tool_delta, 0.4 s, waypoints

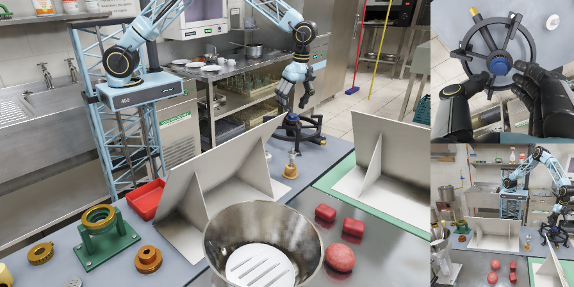R 305 425 1097, -7 100 0, -97 -7 -24, 47, tips 0 -38 176, 30 32 178, 0 32 178, -30 32 178. Camera 587, -2 48 88, 100 5 0

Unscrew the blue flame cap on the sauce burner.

R499497503500502502497t500504500i500500500m500500500r500500500
